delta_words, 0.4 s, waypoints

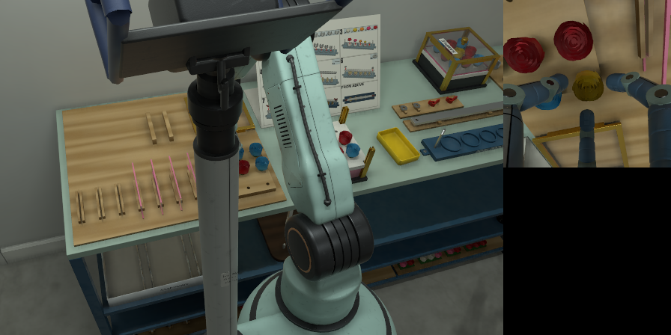R -22 955 891, 0 100 -1, -89 0 46, 47, tips 0 -31 146, 27 16 147, -27 16 147. Base. Camera 1030, 5 75 66, 100 -7 0

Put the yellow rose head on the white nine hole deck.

R down 22 tipaway 0 open 1t500500500i500500500m501500500 B500500500
